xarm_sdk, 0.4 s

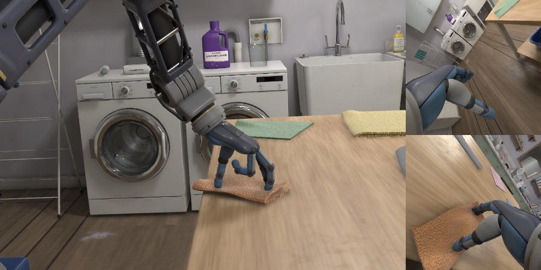R 634 -466 19, -1 0 -100, -21 -98 0, 78, tips 13 -6 104, 20 85 106, 5 85 105, -9 33 56. L 641 -41 215, 0 0 -100, -100 0 0, 81, tips 13 10 103, 18 -89 104, 3 -89 105, -11 -90 102. Camera -290 -481 318, 97 9 -22, 7 -100 -6
right.set_servo_cartesian([634.5, -465.9, 18.7, 179.9, 0.3, -12.3])
right.set_gripper_position(823)
right.move_thumb(12.6, -6.0, 104.4)
right.move_index(19.6, 84.7, 105.7)
right.move_middle(5.1, 84.6, 105.3)
right.move_ring(-8.6, 33.4, 55.9)
left.set_servo_cartesian([640.9, -41.1, 215.3, 179.9, 0.0, -90.0])
left.set_gripper_position(850)
left.move_thumb(12.6, 10.3, 103.3)
left.move_index(17.8, -89.0, 104.3)
left.move_middle(3.4, -89.5, 105.3)
left.move_ring(-10.6, -90.1, 102.1)

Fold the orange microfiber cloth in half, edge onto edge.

right.set_servo_cartesian([637.2, -458.0, 17.9, 179.9, 0.2, 5.8])
right.set_gripper_position(817)
right.move_thumb(12.1, -6.1, 104.4)
right.move_index(19.7, 83.2, 105.8)
right.move_middle(6.0, 84.7, 105.9)
right.move_ring(-8.5, 33.3, 55.6)
left.set_servo_cartesian([640.9, -41.3, 215.4, 179.9, 0.0, -90.0])
